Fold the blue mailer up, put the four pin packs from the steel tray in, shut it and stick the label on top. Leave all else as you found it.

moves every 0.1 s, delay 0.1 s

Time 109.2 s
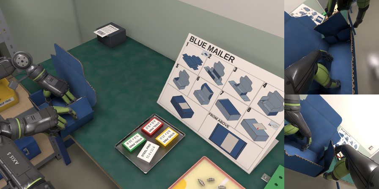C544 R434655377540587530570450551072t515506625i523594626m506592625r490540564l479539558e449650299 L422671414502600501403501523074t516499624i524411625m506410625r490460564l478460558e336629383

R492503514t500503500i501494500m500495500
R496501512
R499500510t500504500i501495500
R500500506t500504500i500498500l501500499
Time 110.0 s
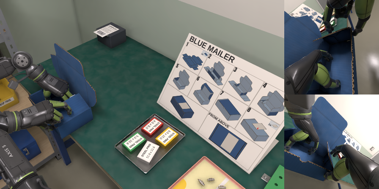C544 R430656384540587530570450551066t515507625i523589626m506587625r490541565l479539559e442651303 L422671414502600501403501523074t516499624i524411625m506410625r490460564l478460558e336629383

R500501503i501499500m500499500
R498502506t500505500i501497500m500497500r500500499l500500499
R495504510499500501500t501510500i500495500m500494499r500500497l500500497
R493505514496500506500t501515499i500493500m500493499l501500497
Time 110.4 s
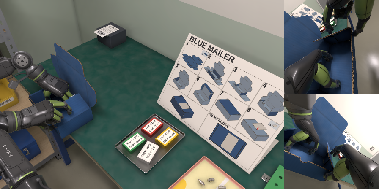C544 R429656385540587530570450551066t514506624i523589625m506586625r490540566l479539559e441651304 L422671414502600501403501523074t516499624i524411625m506410625r490460564l478460558e336629383

R494506516492500511500r500500497
R497506513491499513500t503510500i501493500m500496500r500500497l501501497
R500506508491499513500t503505500i501497500m500497500r500500497
R503507505492498510500i500499500
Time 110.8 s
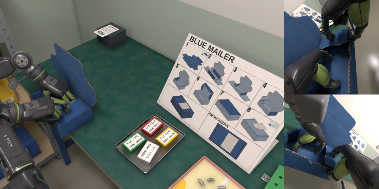C544 R426658389529593522576464554053t512514624i523582625m506581624r490540562l479539556e437650308 L422671414502600501403501523074t515499624i524411625m506410625r490460564l478460558e336629383

R504508503494496507500t503507500i500497500m500495500r500501498l500501498
R505509500497494504500t502505500i500498500m500497500
R506511498498493502500t502504500m500498501
R507512496494493502500t501502500i500501500m500499501r499500501l500499501e513500492
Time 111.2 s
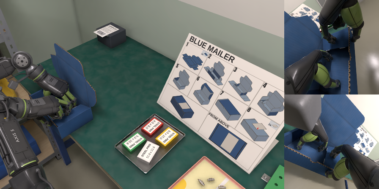C544 R427660389517597516575477562049t514514624i524579625m506579624r491541559l479541553e439650307 L422671414502600501403501523074t515499624i524410625m506410625r490460564l478460558e336629383

R508511496490493502500t500499500i500502500m500502501r500498503l500500503
R509509496489495503500t500498500m500503501r500499506l500499503
R509507496489497504500t500493500i500506500m500507501r500500505
R507503494492494507500t500493500i500506500m500510501l500500502
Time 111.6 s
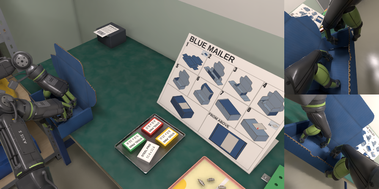C544 R428663387514599507569485571051t515514624i524580625m507579625r490539562l479540556e442649306 L422671414502600501403501523074t516499624i524410625m506410625r490460564l478460558e336629383

R505500492496489508500t500495500m499510500l500500502
R504500494499492506500m499508500r500500501
R504501497m498505500l500500502
R504502500499500500500l500500501
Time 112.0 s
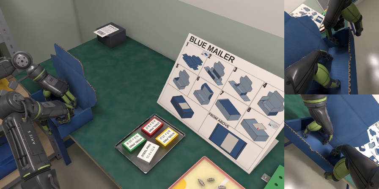C544 R429663385504600501561496579065t515507624i524586625m507588625r490540566l478540558e445649304 L422671414502600501403501523074t516499624i524410625m506410625r490460564l478460558e336629383

hold
R504502499499499500500t500498500i500503500m498504501l501499501
R505502496499493500500m498504501
R506502494499487500500t500498500
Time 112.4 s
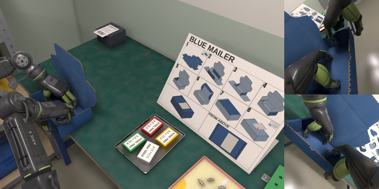C544 R429663384504600501560496580066t515507624i524587625m507589625r490540566l478540559e445649303 L422671414502600501403501523074t516499624i524410625m506410625r490460564l478460558e336629383

R508502494499483501500m497501500
R509502495499482501500
R510502495498482500500m498499500
R510501496498482500500t500502500i500498500m499496500
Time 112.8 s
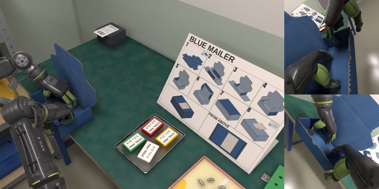C544 R430663382503600502539497592070t515505624i524589625m506592625r490540566l479539560e452648297 L422671414502600501403501523074t516499624i524411625m506410625r490460564l478460558e336629383

R511501498499482501500m500495500
R512502501499482501500t500504500i500496500e522488490
R511502502499482500500t500504500m500498500l500500499
R511501502499482500500t501513500i500493501m499495500r500500497l500500498
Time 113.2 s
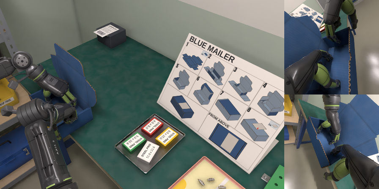C544 R434663381502600502513498599066t515507624i524586625m507590625r490540566l479539560e461644293 L422671414502600501403501523074t516499624i524411625m506410625r490460564l478460558e336629383

R511501504499482501500t501524497i499489500m499490499l500500497
R511501507499482501500t501525496i499488499m499488499r500500497l501500497
R511501508499482500500t501522494i499489498m499487498r500500497
R510501508499481500500t501510497i500495499m499492498r500500497l501501497
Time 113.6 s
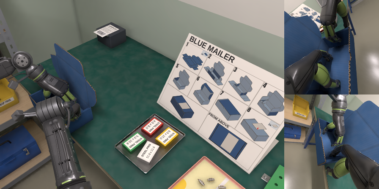C544 R437663383501600501482499598030t516533622i523573625m507582625r490540563l479539556e468638292 L422671414502600501403501523074t516499624i524411625m506410625r490460564l478460558e336629383

R509501508499481500500t501505499i500497500m499494499r500500497
R508501509499482500500t501505499i499496500m499495500r500500497l500500498
R507501509499482500500r500501497l500500498
R507501508499482501500t501520491i499481495m499482496
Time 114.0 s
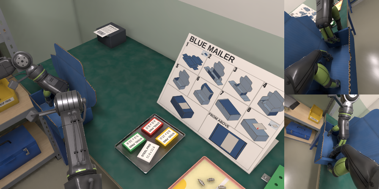C544 R439663386501600501459500591019t517538620i523570625m506576624r491540560l479540554e471635295 L422671414502600501403501523074t516499624i524411625m506410625r490460564l478460558e336629383

R508501508500484501500t501522490i499481495l500501498
R508501507500488500500t501522490i499482495r499501499
R508501506500494500500t500525488i498483495m500488497r499501499l500501499
R506502504500498500500t499526487i498482494l500501499
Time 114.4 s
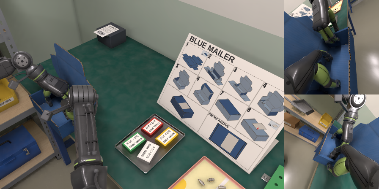C544 R441663388499600500438500578013t520538621i524565625m506568623r490541557l479541551e472632299 L422671415502600501403501523074t516499624i523410625m506410625r490460564l478460558e336629383

Rt498527487i497481494m500488497r500501499
hold
hold
hold
Rt497528486r500501499
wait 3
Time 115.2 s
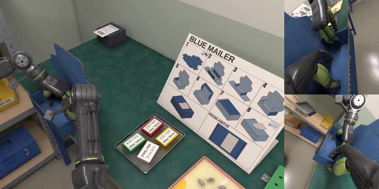C544 R441663388498600501437499577012t520539621i524565625m507567624r490543556l478541551e472632299 L422671415502600501403501523074t516499624i523410625m506410625r490460564l478460558e336629383

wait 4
Rt496528485m500489496
hold
hold
R502502503t493519491i498485495m499493498
R500502502499500498500t492513494i499488496m499497499
R500505502498500497500t491509496i499490497m500499500
R500509503496500497500t493506498i499492498m501500501
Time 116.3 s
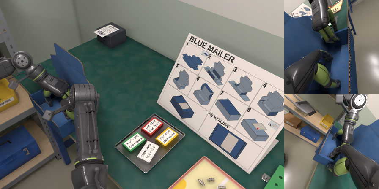C544 R441663388500600500437500577013t516538622i524565625m506567624r490543556l478541551e472632299 L422671415502600501403501523074t516499624i523410625m506410625r490460564l478460558e336629383

R500511503495500497500t496505499i499493499m500501501
R501511502496500496500t500504499i499495499
R501510501497499497500t502504499i499496499
Rt503504499m500501500
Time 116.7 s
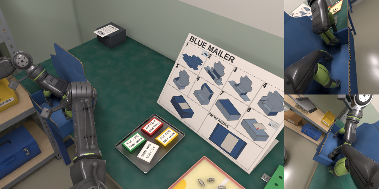C544 R440664389504600496437505578017t511534623i524564625m507568625r490543556l478541551e471631302 L422671415502600501403501523074t516499624i523410625m506410625r490460564l478460558e336629383

Rt504504499i500498500m500497499
hold
Rt504509498m499496499r500500501l500500501
Rt504521492i499491498m499493497r500500502l500500502
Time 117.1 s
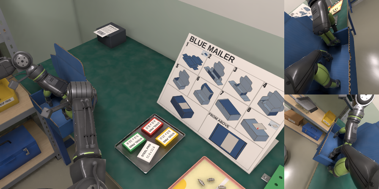C544 R440665389504600496437506577018t513533623i524565625m507567625r490543556l478541551e471631302 L422671415502600501403501523074t516499624i524410625m506410625r490460564l478460558e336629383

R502505499499500500500t506532485i498485495m499487495
R503505498502500503500t507533483i497483494m499486494r499500500l501500500
R503503498505500506500t507534483i497482494m499484494
R503502498506500506500r500500499l500500499
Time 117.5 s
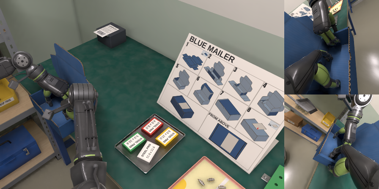C544 R440665388501600499436501577015t513536622i523565625m506567625r490543557l478541552e471632301 L422671415502600501403501523074t516499624i524410625m506410625r490460564l478460558e336629383

R503502498506500506500m500485494
R501501500504500504500r500501499
R500501501
Rt508529484m499490496
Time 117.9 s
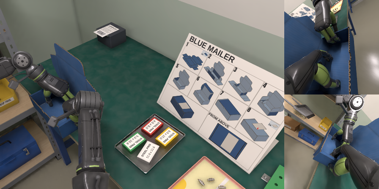C544 R441665388494600506436491577006t513540621i523560624m506561624r490544557l478541551e471634296 L422671415502600501403501523074t516499624i524411625m506410625r490460564l478460558e336629383

Rm499492496
Rt508529483
hold
hold
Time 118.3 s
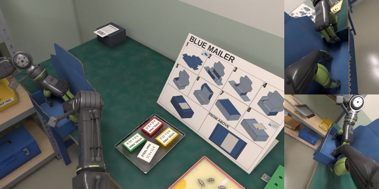C544 R441665388495600506436492577005t514540621i523559624m506561624r490544557l478541551e471634296 L422671415502600501403501523074t516499624i524411625m506410625r490460564l478460558e336629383

R500499501501501502500
R501497500503501503500
R500497501502501503500t509529484
Rt509532482i498484494m500489496
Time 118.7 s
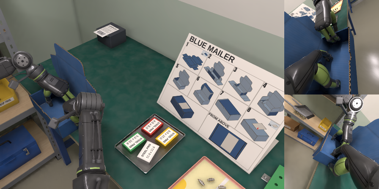C544 R441665387493599508436489576004t514541621i523559624m506561623r490544557l478541551e472634294 L422671415502600501403501523074t516499624i524411625m506410625r490460564l478460558e336629383

hold
hold
R499497501
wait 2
L494499499
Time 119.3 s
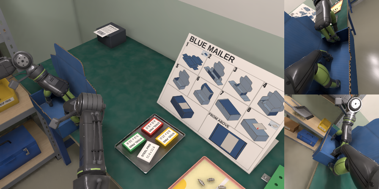C544 R442665387492599508437488577003t515542621i523559625m506561624r490544556l478541551e472634294 L422671415502600501403501523074t516499624i524411625m506411625r490460564l478460558e336629383

L494478499
L498458499m501501500
Rt508529483m499491496 L499449496500499499500t499501500i500499500m500499500r500500502l500500501
Rt507522488i498487495m499494498r500500499 L496461485500496495500
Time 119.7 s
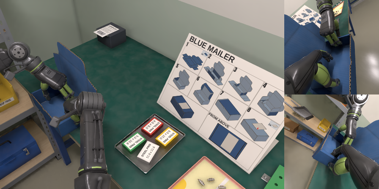C544 R441664388491599508437488577003t516542621i523560625m507561624r490544556l478541551e472634294 L421660415500600500403500523070t516496624i524410625m506411625r490460565l478460558e335627385

L493475476500493490500t500494500i500506500m500506500r500500501l501501501
L494485470499491487500t500488500i500511500m500512500
R499500500500500500500 L498489468499490487500t500487500i500511500m500512500
L503493468499490487500t500488500i500512500m500512500
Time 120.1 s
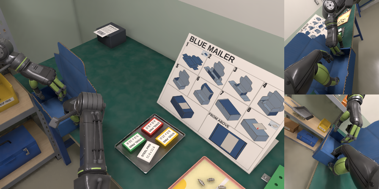C544 R441664388492599508437488577004t516542621i524560625m506561625r490544556l478541551e472634294 L420650404515599501402515512055t515488624i524418626m506418626r490460566l479461559e326632383

L508496468499491487500t500497500i500505500m500506500
L512500468499491487500t500498500i500505500m500506500
L515503469499491487500t500498500i500506500m500506500
L516506471499491487500t500497500m500506500
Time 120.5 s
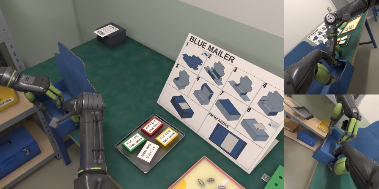C544 R441665388491599509437488577004t516542621i524560625m506561625r490544556l478541551e472634294 L425649391533594503406533498039t515482624i524427626m506428626r490460566l479461559e321642374

L516506473499491487500t500496500i500506500m500505500
Rt507526486i497484494m500493497 L511505481500495492500t500496500i500506500m501502501
Rt508529484i497482493m500491497 Lt500496500i500506500m501502501
Rt507527484m500492497 L501500499t500496500i500506500m500504501
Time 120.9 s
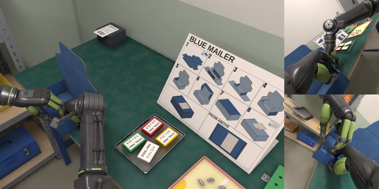C544 R442665388491599509437487577003t516542621i523560625m506561625r490544556l478541551e472634294 L430651382546588507412547488025t515477624i524435626m506439625r490460566l479461559e321651361

Rt507522488i497485494m499495498 L500500500500500500500t500495500i500506500m500504501
Rm499494498 Lt500495500i500506500m500505500
Lt500495500i500506500m500506500
Rt507524487 Lt500495500i500506500m500506500
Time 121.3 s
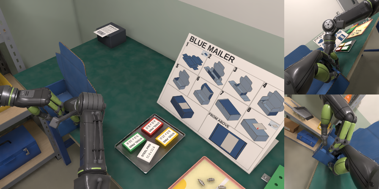C544 R441665388491599509437488577004t517543621i522561625m506562625r490544556l478541551e472634294 L431651382546588507412547488013t515471624i524442626m506445625r490460566l479461559e321652361

Rt507527485i498482493m500492497 Lt500495500i500507500
Rt507529482i498481492m499490496 Lt500495500
Rt507531481i498480492m499489496 L497501500500502500500t499495500
Rt508532480i498478491m499488495 L493505502500506500500t499495500
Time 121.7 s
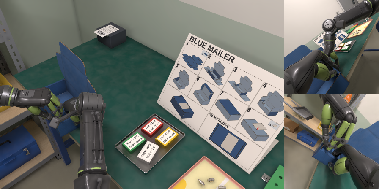C544 R441665388491599509437488577003t516543621i522561625m506562625r490544556l478541551e472634294 L431651382546588507412547488001t516465624i524449626m506450626r490460566l479461559e321652361

R499500500 L492508504500507500500t500495500
R499502500499500499500 L495510503t500495500
R498505499497500498500 L498512501t500497500
R499506499497500498500 L499514500t501491497i499504498m500504498r500500499l500500499
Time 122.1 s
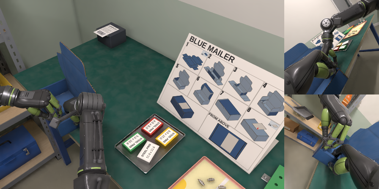C544 R441665388492599508437489577003t516543621i522561626m506561625r490544556l478541551e472634294 L429655383546589503412547494000t515460625i524450626m506450626r490460566l479461559e317650364

R499508499497500498500 L500515500t502485494i498508497m499508496r500500497l500499498
R499510499496500498500 L499518500t503481492i496513495m498513494l500500497
R499512499496500498500 L499521500t501488495i497510497m499509496r500500497l501500497
L499521499t500494498i498507498m499505498r500499498l500499498
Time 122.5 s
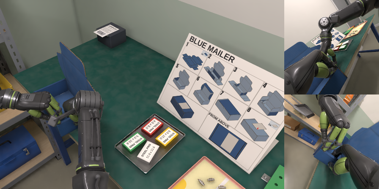C544 R441665388495600506437492577003t516543621i522561626m506561625r490544555l478541551e471634296 L429657384549587504413549494000t516457624i525450626m508451626r490460563l479461557e316651363

Rt503526486m500484492 Lt499501500i499501499m498499499l500499500
Lt499499500m499500499r500500501l500500502
Lt500495498i498504498m499503497
Lt501492497i497507497m499506497l501500500
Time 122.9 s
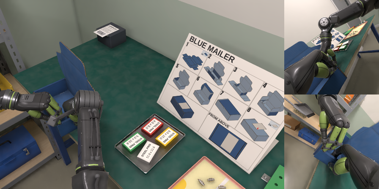C544 R441665388495600505437493577003t516543621i522561625m507561624r490544556l478541551e471634296 L429657383550587504414550494000t515456623i525447626m506449626r490460563l479460557e316651362

Ri499479492 Lt500496499i497510497m499507498r500499499
R500509499 L500512501
R499507499 L500497501500501505500m500506498
R499504499t503528485 L491486505500499502500t500499499i498504498m500501498r500500501l500500501
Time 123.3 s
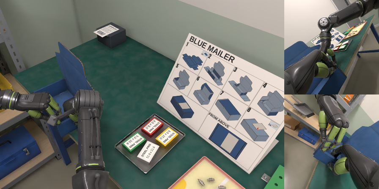C544 R441665389495600505437493577003t517543621i527560626m508561624r490544556l478541551e471633296 L428657384549587503413549495000t516456624i525449626m506451626r490459562l479460556e316651363

R498501498 L473482514501493497500t500499500
R498499498499500499500 L457487522502488493500t500495498i499502499m500501498l500501501
L452496526503487492500t501490496i498506498m500505497
Rt503529484i493480491 L454504529503487492500t501489496r500500499l500500499
